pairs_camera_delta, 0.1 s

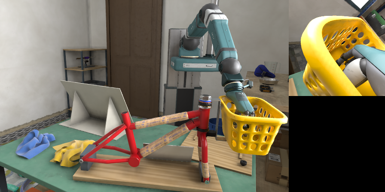R 342 122 734, -2 97 25, 5 25 -97, 16, tips 10 25 124, 21 66 125, 7 45 70. Base. Camera 1234, 2 -97 -26

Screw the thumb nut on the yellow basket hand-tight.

position x=+0 y=+0 z=+0 rotation rx=+0.0 ry=-0.1 rz=+0.1 grip=-10 thumb thumb_x=-10 thumb_y=+8 thumb_z=+0 index index_x=+10 index_y=-7 index_z=+0 middle middle_x=+0 middle_y=+0 middle_z=-1 | base forward=+0 left=+0 turn_left=+0.0
